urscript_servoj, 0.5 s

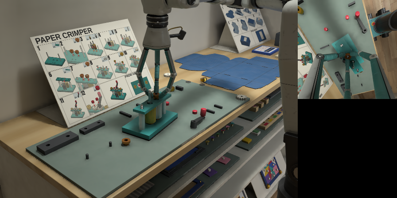R joints 97 24 -86 125 93 -94 -29, 451 32 111, 3 -1 -100, -64 77 -3, 17, tips 0 -14 199, 14 9 199, -13 8 199. Torso joints 302. Base. Camera -152 692 485, 63 -66 -40, -72 -69 -1
servoj([1.6951, 0.4205, -1.4998, 2.1731, 1.6285, -1.6390, -0.5069])
rq_move(230)
set_thumb([0.000, -0.014, 0.199])
set_index([0.014, 0.009, 0.199])
set_middle([-0.013, 0.008, 0.199])
set_torso([0.302])
set_base([0.000, 0.000, 0.0000])

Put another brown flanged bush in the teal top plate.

servoj([1.6889, 0.4237, -1.5053, 2.1767, 1.6194, -1.6353, -0.5069])
rq_move(251)
set_thumb([0.001, -0.003, 0.196])
set_index([-0.003, -0.001, 0.192])
set_middle([0.002, 0.001, 0.194])
set_base([0.000, 0.000, -0.0001])
